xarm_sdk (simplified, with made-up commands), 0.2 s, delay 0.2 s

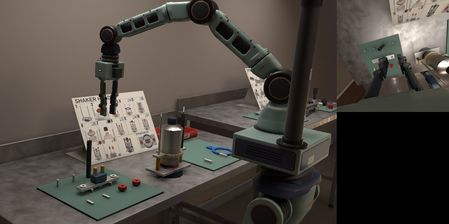R 614 215 269, 1 0 -100, -1 -100 0, 34. Base. Camera -506 1276 619, 60 -77 -22, -78 -63 7
arm.set_servo_cartesian([614.4, 214.6, 268.6, -179.8, -0.4, -0.7])
arm.set_gripper_position(209)
base.move(0.0, 0.0, 0.0)

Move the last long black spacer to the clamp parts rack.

arm.set_servo_cartesian([575.3, 129.7, 304.9, -180.1, 0.0, -0.8])
base.move(0.0, -0.1, 0.0)
